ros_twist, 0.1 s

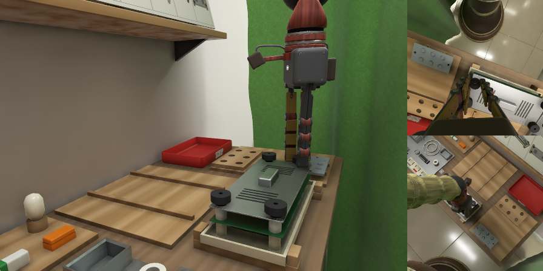R 451 -213 904, -1 0 -100, 26 97 0, 24. Camera 705 248 1056, -16 -96 -22, -98 18 -3

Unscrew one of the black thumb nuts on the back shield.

twist: {linear: {x: 0.000, y: 0.000, z: 0.000}, angular: {x: 0.01, y: 0.01, z: 0.35}}
gripper: {position: 0.017}
